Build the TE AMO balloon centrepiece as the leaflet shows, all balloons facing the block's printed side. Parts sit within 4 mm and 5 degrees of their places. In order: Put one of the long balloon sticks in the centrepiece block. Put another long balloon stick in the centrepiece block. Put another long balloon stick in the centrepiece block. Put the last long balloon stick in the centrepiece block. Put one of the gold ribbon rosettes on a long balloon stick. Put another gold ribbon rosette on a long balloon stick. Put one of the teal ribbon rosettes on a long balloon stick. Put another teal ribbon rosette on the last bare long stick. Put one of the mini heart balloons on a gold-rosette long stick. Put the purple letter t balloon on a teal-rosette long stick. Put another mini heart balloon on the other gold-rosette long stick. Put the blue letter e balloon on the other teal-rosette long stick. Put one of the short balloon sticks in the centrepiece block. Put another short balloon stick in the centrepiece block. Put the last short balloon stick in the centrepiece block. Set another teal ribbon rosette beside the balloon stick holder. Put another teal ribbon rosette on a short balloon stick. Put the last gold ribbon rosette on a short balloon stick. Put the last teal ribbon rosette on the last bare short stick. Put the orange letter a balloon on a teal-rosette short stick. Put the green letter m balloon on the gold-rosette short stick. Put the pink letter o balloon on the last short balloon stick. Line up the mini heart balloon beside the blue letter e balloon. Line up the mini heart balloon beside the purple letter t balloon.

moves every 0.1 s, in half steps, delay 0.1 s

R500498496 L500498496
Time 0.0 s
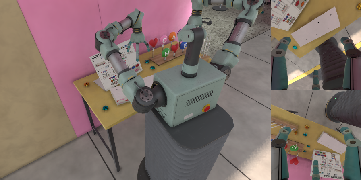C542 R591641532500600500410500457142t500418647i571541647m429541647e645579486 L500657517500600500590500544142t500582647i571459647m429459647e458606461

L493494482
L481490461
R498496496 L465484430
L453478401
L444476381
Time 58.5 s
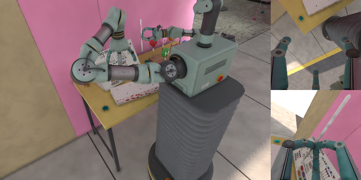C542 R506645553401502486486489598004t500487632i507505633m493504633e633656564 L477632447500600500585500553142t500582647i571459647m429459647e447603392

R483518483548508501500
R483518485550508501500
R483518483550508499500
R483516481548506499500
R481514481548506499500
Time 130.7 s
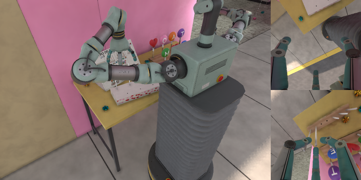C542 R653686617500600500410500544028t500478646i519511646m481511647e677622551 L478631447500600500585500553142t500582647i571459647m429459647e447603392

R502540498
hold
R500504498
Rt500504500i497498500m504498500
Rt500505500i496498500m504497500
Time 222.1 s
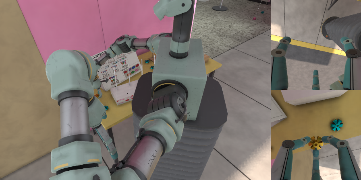C542 R422729496500600500473500404038t500474647i524514646m476514646e482636511 L466613325500600500521500598142t500582647i571459647m429459647e484584264

Rt500505499
hold
Rt500503499i498499500
hold
hold
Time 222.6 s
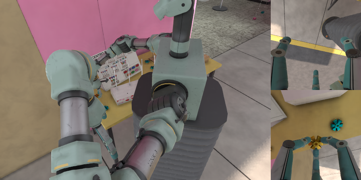C542 R422729496500600500473500404033t500476646i521512646m478513646e482636511 L466613325500600500521500598142t500582647i571459647m429459647e484584264

hold
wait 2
R502516500
R500536502
R502554502
R502562502e490540465
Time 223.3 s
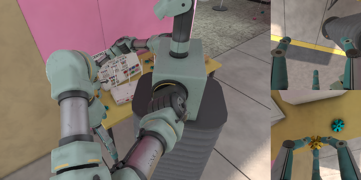C542 R422732496500600500473500404033t500476646i521512646m478513646e482638510 L466613325500600500521500598142t500582647i571459647m429459647e484584264

R504562500500500502500
R504558500t500502499
R502538500t500500499i500500499m501499500
R502520500t500496500i504502500m497501500
R502504500t500494501i506503501m495502501
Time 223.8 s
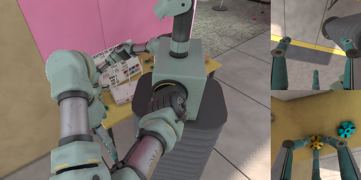C542 R422744496500600500473500404034t500475646i521512645m478513646e480645505 L466613325500600500521500598142t500582647i571459647m429459647e484584264

Rt500494501i506503502m495503501
Ri504502501
hold
R502502502
R502506502t500505500i496498500m504497500
R502506500i495497500m505497500
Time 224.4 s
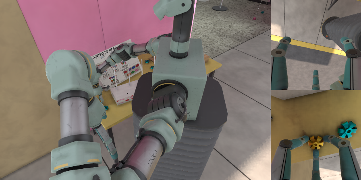C542 R422745496500600500473500404046t500469647i527516647m473516647e480646504 L466613325500600500521500598142t500582647i571459647m429459647e484584264

Rt500505500
Rt500501500i495497500m502499500
Rt500503499i497498499m503498499
Rt500506498i494497497m507496497
hold
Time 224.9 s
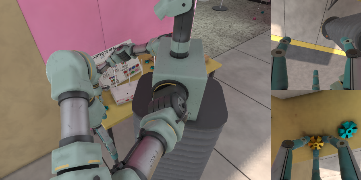C542 R422745496500600500473500404039t500473647i524514647m476514647e480647503 L466613324500600500521500598142t500582647i571459647m429459647e484584264

R504488502i494497498
R504470500
R504448500
R506434502
R506430500
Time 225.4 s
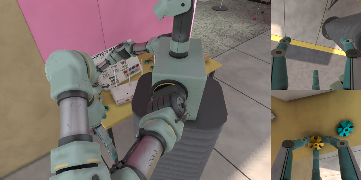C542 R422739496500600500473500404036t500474646i523513646m478513646e481642507 L466613325500600500521500598142t500582647i571459647m429459647e484584264

R504434500
R502452500
hold
R502488500
hold
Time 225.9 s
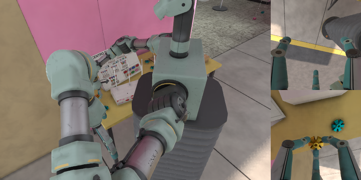C542 R422731496500600501473500404036t500474646i523513646m478513646e482637511 L466613325500600500521500598142t500582647i571459647m429459647e484584264

hold
hold
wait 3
R512474501
R524450500e512462527
R534416506
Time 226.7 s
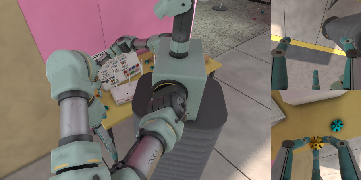C542 R423728496500600501473500404036t500474646i523513646m478513646e483635513 L466613325500600500521500598142t500582647i571459647m429459647e484584264

R543396507
R549380517
R554372523498500498500
R554370533
R552368537
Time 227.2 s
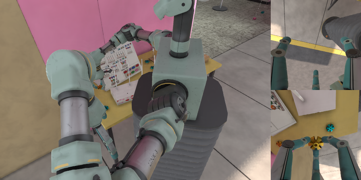C542 R431707499499600500473500404036t500474646i523513646m478513646e490622523 L466613325500600500521500598142t500582647i571459647m429459647e484584264

R553372543
R555374547
R559378548
R561380550e570438531
R563388550
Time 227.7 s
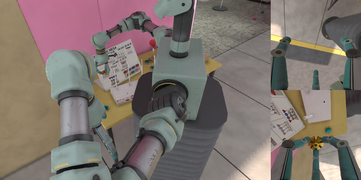C542 R442682507499600500473500404036t500474646i523513646m478513646e505608533 L466613325500600500521500598142t500582647i571459647m429459647e484584264

R559406550
R545452537
R526498522
R513518509
hold
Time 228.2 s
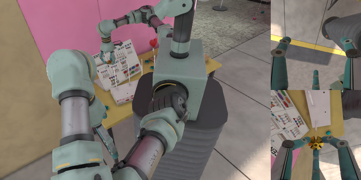C542 R451670515500600500473500404036t500474646i523513646m478513646e518602537 L466613325500600500521500598142t500582647i571459647m429459647e484584265

hold
hold
hold
hold
hold
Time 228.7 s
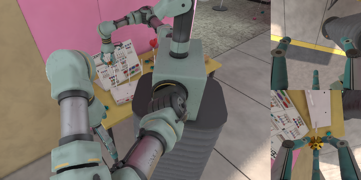C542 R451672515500600500473500404036t500474646i523513646m478513646e518602537 L466613325500600500521500598142t500582647i571459647m429459647e484584265

hold
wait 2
R512508501
R524520502500502500500
R530528504
R530532502
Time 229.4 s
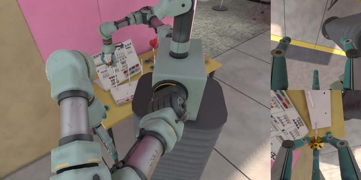C542 R453674516500600500473500404036t500474646i523513646m478513646e519603538 L466613325500600500521500598142t500582647i571459647m429459647e484584265

R522530503
R514526501
R506522500
R504518498
hold
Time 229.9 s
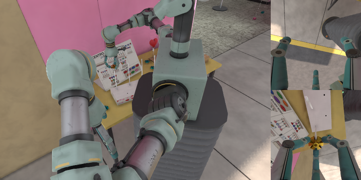C542 R457680516500600500472500404036t500474646i523513646m478513646e522606539 L466613325500600500521500598142t500582647i571459647m429459647e484584265

R502504500
hold
hold
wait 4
R502514498
R502530498
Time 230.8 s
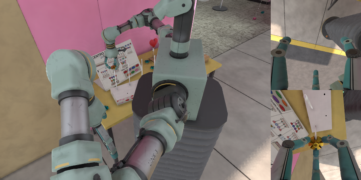C542 R456681516500600500472500404036t500474646i523513646m478513646e522607539 L466613325500600500521500598142t500582647i571459647m429459647e484584265

R504542498502500500500
R502542500504500502500
R504536500509500509500
R504528500517500517500
R506526498524500525500
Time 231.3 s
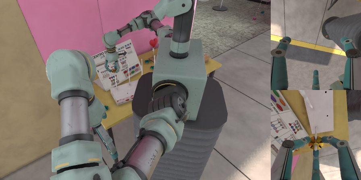C542 R456688516499600502473501404036t500474646i523513646m478513646e521610538 L466613325500600500521500598142t500582647i571459647m429459647e484584265

R506526496530500530500
R506528496532500532500
R506528496532500534500
R506532496532500534500
R506536496532500534500
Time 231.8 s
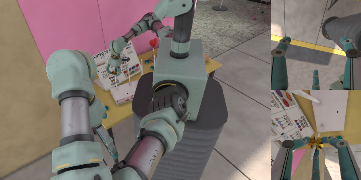C542 R457694516478595523471517406035t500474646i522513645m477513646e524615539 L466613325500600500521500598142t500582647i571459647m429459647e484584265

R504544496528500530500
R502554498524500525500
R500570498e471540488
R500582498e467542484
R502592496t500503499i498499499m503497499e467546482
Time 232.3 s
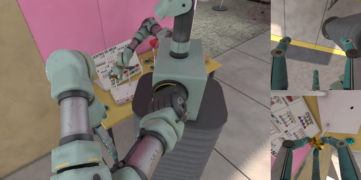C542 R456704516464585538467527409034t500475646i521512646m478513646e522621538 L466613325500600500521500598142t500582647i571459647m429459647e484584265

R504598496e469550480
R504594498e471548480
R502584500i499500500m503496499
R502568500
R504552498
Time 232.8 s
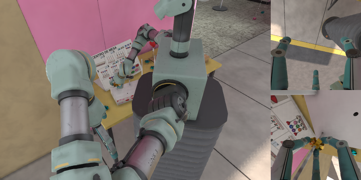C542 R456723516463584539467527410033t500475646i520512645m478513646e516630534 L466613325500600500521500598142t500582647i571459647m429459647e484584264

R504530498
hold
hold
R502502500
Rm504496498
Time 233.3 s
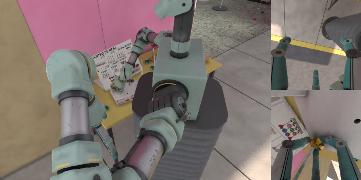C542 R457730516463584539467527410032t500474646i519511645m478512646e514634533 L466613325500600500521500598142t500582647i571459647m429459647e484584264

Rt500504499m505496498
hold
Rt500502499m502498499
Rt500501500i500501500m500501500
Rt500499500i501501500m499501500
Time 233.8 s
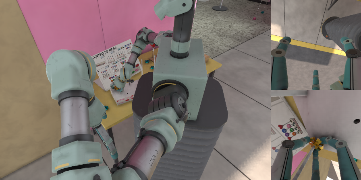C542 R457730516463584539467527410032t500474647i518510644m478512646e514634533 L466613325500600500521500598142t500582647i571459647m429459647e484584265

Rt500497500i503502500m498502500
Rt500496500i505503501m497502500
Rt500492500i510506502m493505500
Rt500491500i516510503m491506500
Ri519512503m493505500
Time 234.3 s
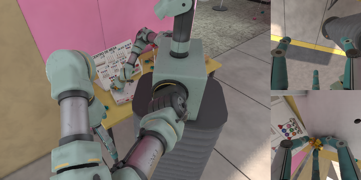C542 R456730516463584539467527410041t500467647i519510643m472515646e514634533 L466613325500600500521500598142t500582647i571459647m429459647e484584265

Ri521513504
Ri522514504
Ri523515504
Ri524515504
R512500493i525516504
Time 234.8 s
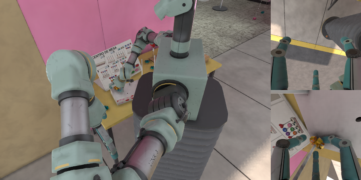C542 R456729516462584539467527410053t500462647i525514643m467519646e514634533 L466613325500600500521500598142t500582647i571459647m429459647e484584265

R521492487i527517504
R527476480500500500500i527517504
R529456476i526516503
R527434476i522513502
R527416476i514508500
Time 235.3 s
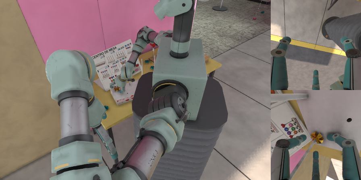C542 R459725513463584539467527410066t500462647i541524648m467519646e516633534 L466613325500600500521500598142t500582647i571459647m429459647e484584265

R525410478i492495500
R521418483i482489499
R515438487i482488499
Ri488492499
hold
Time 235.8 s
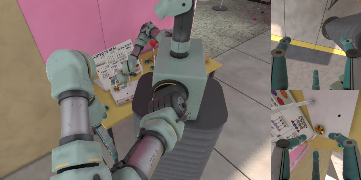C542 R463709509462584539467527410063t500462647i537521647m467519646e521626537 L466613325500600500521500598142t500582647i571459647m429459647e484584264

R502494500
hold
hold
R507498480e480502493
R509498457e463510486
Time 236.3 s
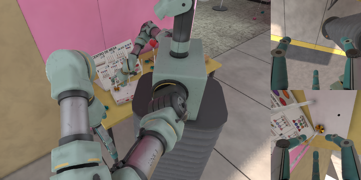C542 R463708509463584539467527410060t500462647i533519647m467519646e521626537 L466613325500600500521500598142t500582647i571459647m429459647e484584265

R508496439e451516481
R506494439e448518477
R503496456
R502496476
hold
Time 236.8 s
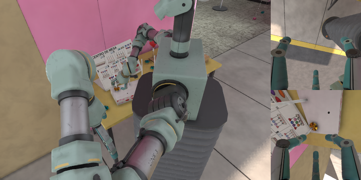C542 R464708499462584539467527410060t500462647i533519647m467519646e513628534 L466613325500600500521500598142t500582647i571459647m429459647e484584265

hold
hold
R502498500
B502501501
B508505502
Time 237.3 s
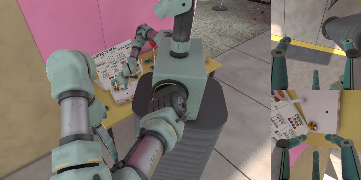C542 R464708498463584539467527410060t500462647i533519647m467519646e512629533 L466613325500600500521500598142t500582647i571459647m429459647e484584264

B517510504
B525515506
B533520508
B540524510
B546527511
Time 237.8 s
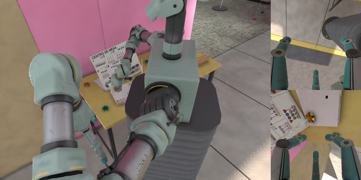C542 R452708493461584538468527409060t500462647i533519647m467519646e498629529 L457612320500600500519501598142t500582647i571459647m429459647e475584260

B550530512
B552532513
B553533513
B553532513
B552531513
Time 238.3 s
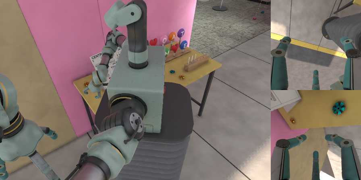C542 R417708478460584537473527408060t500462647i533519647m467519646e463629516 L429613305500600500515500599142t500582647i571459647m429459647e452584246

B549529512
B544526510
B538523509
B531519508
B523514506
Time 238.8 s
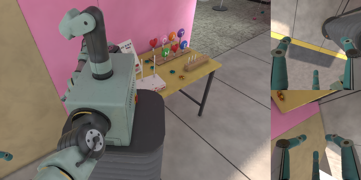C542 R385708463459584535477527407060t500462647i533519647m467519646e430629503 L405613290500600500511500599142t500582647i571459647m429459647e431584232

B514509503
B506504501
B505501495
B511502485
B520505474
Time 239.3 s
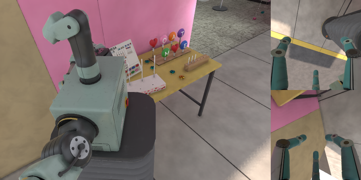C542 R378707459458584535477527407060t500462647i533519647m467519646e422629499 L399613286500600500510500600142t500582647i571459647m429459647e424584229

B529507464
B536508454
B542510446
B547511440
B551511435
